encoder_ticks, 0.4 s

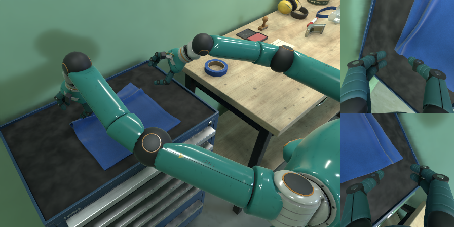R joints 111 23 -57 61 59 -63 78, 706 124 165, 63 39 -67, 77 -37 52, 58, tips 0 -38 146, 12 36 147, -12 37 147. L joints 106 59 -49 36 -112 87 -154, 717 455 164, 38 10 -92, -81 -44 -39, 47, tips 0 33 146, 12 -32 147, -12 -31 147. Torso joints 427. Camera 12 617 791, 55 -45 -71, -63 -77 0
3307,2311,1395,2748,2714,1331,2939,58,0,-38,146,12,36,147,-12,37,147,3255,2719,1488,2458,769,3042,295,47,0,33,146,12,-32,147,-12,-31,147,427

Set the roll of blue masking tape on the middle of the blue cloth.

3246,2462,1427,2914,2707,1274,3133,75,0,-45,146,12,44,147,-12,44,147,3256,2762,1513,2476,783,3071,414,49,0,33,146,12,-33,147,-12,-33,147,426
